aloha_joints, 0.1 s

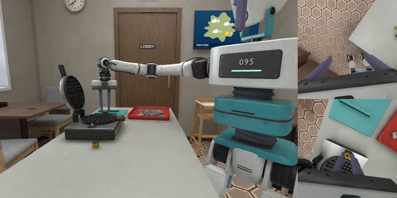R joints 71 82 -63 74 -95 97 -72, 405 -610 85, 1 0 -100, -90 44 -1, 26. L joints 131 22 -97 63 -59 114 -134, 475 157 387, 0 0 -100, 0 -100 0, 128. Torso joints 335. Base. Camera 829 217 290, -67 -73 -15, -74 67 1
[2.287, 0.378, -1.690, 1.094, -1.026, 1.997, -2.345, 1.00, 1.237, 1.427, -1.096, 1.295, -1.656, 1.689, -1.259, 0.20, 0.335, 0.000, 0.000, 0.000]

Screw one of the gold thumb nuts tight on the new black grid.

[2.288, 0.379, -1.690, 1.097, -1.025, 1.996, -2.344, 1.00, 1.228, 1.431, -1.088, 1.301, -1.656, 1.689, -1.004, 0.00, 0.335, 0.000, 0.000, 0.000]
